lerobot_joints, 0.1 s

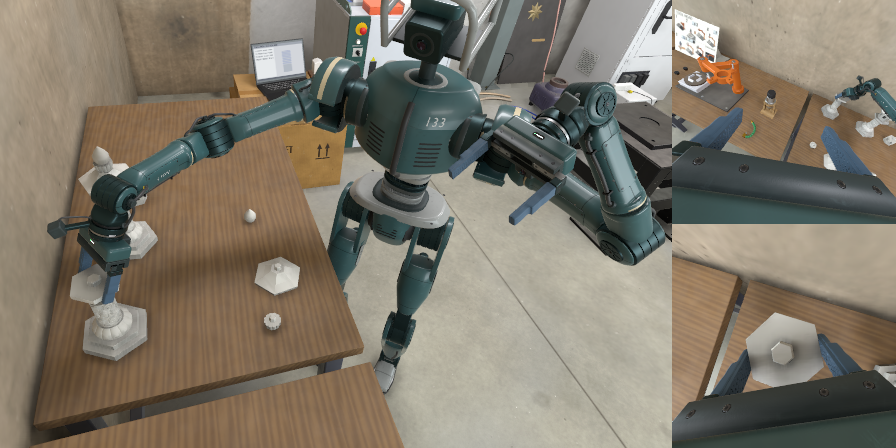R joints 70 41 -52 52 -126 75 22, 667 -444 1030, 41 -13 -90, -29 -96 0, 86. L joints 85 55 -28 121 -95 90 30, 435 199 1386, 74 -45 -50, -52 -85 -1, 110. Torso joints 479. Base. Camera 995 170 1770, -69 -24 -69, -41 90 10
{"right_j1.pos": 69.8, "right_j2.pos": 41.0, "right_j3.pos": -52.2, "right_j4.pos": 52.2, "right_j5.pos": -126.2, "right_j6.pos": 75.1, "right_j7.pos": 21.5, "right_grip.pos": 79, "left_j1.pos": 85.3, "left_j2.pos": 55.0, "left_j3.pos": -28.1, "left_j4.pos": 121.1, "left_j5.pos": -95.2, "left_j6.pos": 90.4, "left_j7.pos": 30.4, "left_grip.pos": 100, "t1.pos": 479.4, "forward.pos": 0.0, "left.pos": 0.0, "turn_left.pos": 0.0}

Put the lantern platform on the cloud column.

{"right_j1.pos": 69.7, "right_j2.pos": 41.0, "right_j3.pos": -52.2, "right_j4.pos": 52.1, "right_j5.pos": -126.2, "right_j6.pos": 74.8, "right_j7.pos": 21.3, "right_grip.pos": 69, "left_j1.pos": 85.2, "left_j2.pos": 55.1, "left_j3.pos": -28.0, "left_j4.pos": 121.2, "left_j5.pos": -95.1, "left_j6.pos": 90.4, "left_j7.pos": 30.4, "left_grip.pos": 100, "t1.pos": 479.5, "forward.pos": 0.0, "left.pos": 0.0, "turn_left.pos": 0.0}
